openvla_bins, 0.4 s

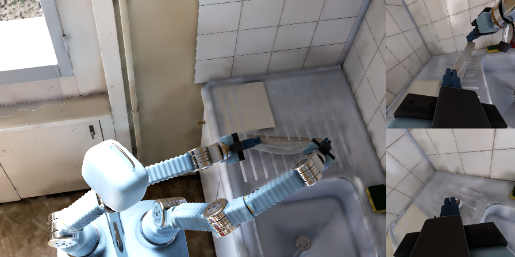R 457 51 1902, 45 -39 81, 74 67 -9, 2. L 217 44 1901, 88 -25 40, 29 96 -4, 2. Camera 2672, 3 -51 -86

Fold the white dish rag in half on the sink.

120 115 74 157 133 133 15 120 110 78 156 148 120 0
